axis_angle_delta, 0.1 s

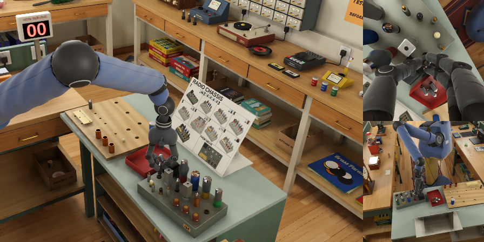R 246 -868 117, -3 0 -100, 2 100 0, 5, tips 0 -14 176, 15 14 178, -15 14 178. Base. Camera -1025 -982 1127, 85 3 -53, 8 -99 6

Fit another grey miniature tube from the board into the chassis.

position: 0.0 0.1 -0.7; rotation: 0.58 -0.43 0.69 1.1; gripper: 0.0; thumb: 0.0 0.8 -0.3; index: 0.0 -0.7 -0.3; middle: 0.0 -0.5 -0.2
base: 0.0 0.0 0.0
